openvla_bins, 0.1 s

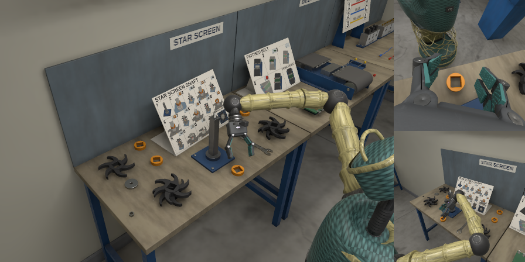R 193 104 1468, 13 98 -17, -98 10 -15, 84. Base. Camera 1062, 0 -80 -60

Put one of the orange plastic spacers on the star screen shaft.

127 133 132 125 130 130 191 128 128 128
